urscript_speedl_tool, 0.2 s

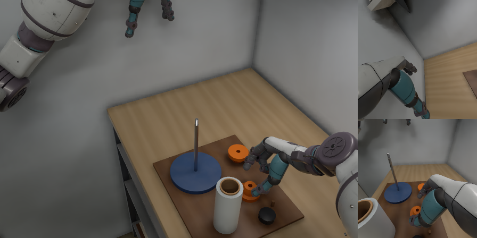R 175 692 563, -52 85 -5, -11 0 99, 40, tips 22 17 153, 21 99 155, 8 55 93. L -87 426 895, 0 100 0, -71 0 -71, 119, tips 21 13 152, 30 -130 154, 6 -130 154. Camera 767, -1 66 75, 100 2 0

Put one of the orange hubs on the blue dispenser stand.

speedl(in_tool([-0.052, 0.004, 0.074, 0.00, 0.00, 0.00]), a=5) # right
rq_move(180) # right
set_thumb([-0.005, 0.027, 0.000]) # right
set_index([-0.002, -0.027, 0.000]) # right
set_middle([0.000, 0.000, 0.000]) # right
speedl(in_tool([0.000, 0.000, 0.000, 0.00, 0.00, 0.00]), a=5) # left
rq_move(0) # left
set_thumb([0.000, 0.000, 0.000]) # left
set_index([0.000, 0.000, 0.000]) # left
set_middle([0.000, 0.000, 0.000]) # left
